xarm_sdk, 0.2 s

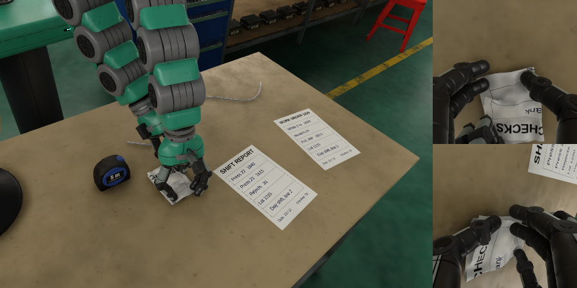R 764 7 22, 64 13 -75, 74 14 66, 8, tips 0 -13 145, 12 13 146, -12 13 147. L 821 -37 19, 22 -3 -97, -35 -94 -5, 34, tips 0 26 145, 12 -25 147, -12 -25 147. Camera 1099 -372 602, -39 60 -70, 74 66 14
right.set_servo_cartesian([763.6, 6.6, 21.8, 138.9, -0.1, 101.1])
right.set_gripper_position(56)
right.move_thumb(0.0, -12.6, 144.7)
right.move_index(11.5, 12.8, 146.3)
right.move_middle(-11.5, 12.7, 146.8)
left.set_servo_cartesian([820.9, -36.8, 18.6, -177.1, -12.7, -21.2])
left.set_gripper_position(226)
left.move_thumb(0.0, 25.9, 145.4)
left.move_index(11.5, -24.6, 146.8)
left.move_middle(-11.5, -24.9, 146.6)

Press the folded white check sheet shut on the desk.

right.set_servo_cartesian([760.7, 6.4, 19.3, 139.2, -0.2, 101.0])
right.set_gripper_position(131)
right.move_thumb(0.0, -23.7, 148.8)
right.move_index(11.5, 12.7, 146.6)
right.move_middle(-11.5, 13.0, 146.9)
left.set_servo_cartesian([820.1, -36.7, 11.7, -177.3, -12.6, -21.2])
left.set_gripper_position(263)
left.move_thumb(0.0, 28.8, 146.6)
left.move_index(11.5, -24.9, 146.9)
left.move_middle(-11.5, -28.6, 148.5)
